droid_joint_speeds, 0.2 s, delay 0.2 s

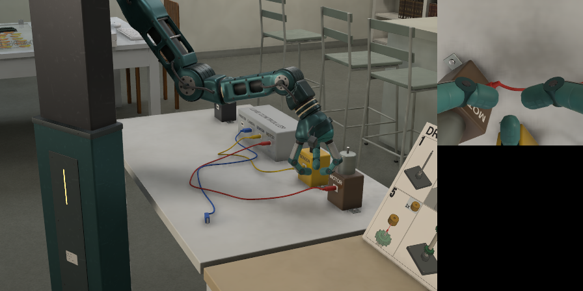R joints 82 33 72 -5 -62 -166, 164 -556 949, 8 -5 -100, 5 100 -5, 24, tips 0 -21 137, 17 10 136, -17 10 136. Torso joints 773. Base. Camera -1131 -1250 1538, 75 58 -34, 61 -79 0

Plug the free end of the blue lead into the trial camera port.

[0.01, 0.00, 0.02, 0.01, -0.02, -0.01, 0.83, 0.000, 0.000, 0.000, 0.000, 0.000, 0.000, 0.000, 0.000, 0.000, 0.000, 0.000, 0.000, 0.00]
